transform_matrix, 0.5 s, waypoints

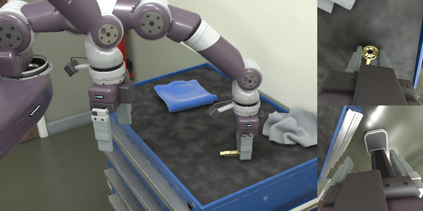R 344 64 225, 0 0 -100, 0 -100 0, 94. L 577 346 17, 0 0 -100, 32 -95 0, 40. Camera 685 -619 708, -29 82 -49, 95 30 -6
right matrix: 1.000 0.000 -0.002 0.344 0.000 -1.000 -0.002 0.064 -0.002 0.002 -1.000 0.225; gripper: 0.094
left matrix: 0.949 0.316 -0.003 0.577 0.316 -0.949 -0.003 0.346 -0.004 0.002 -1.000 0.017; gripper: 0.040

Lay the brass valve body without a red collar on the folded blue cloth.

right matrix: 1.000 0.000 -0.001 0.344 0.000 -1.000 -0.001 0.064 -0.001 0.001 -1.000 0.225
left matrix: 0.948 0.317 -0.006 0.546 0.317 -0.948 -0.008 0.388 -0.008 0.006 -1.000 0.081; gripper: 0.028
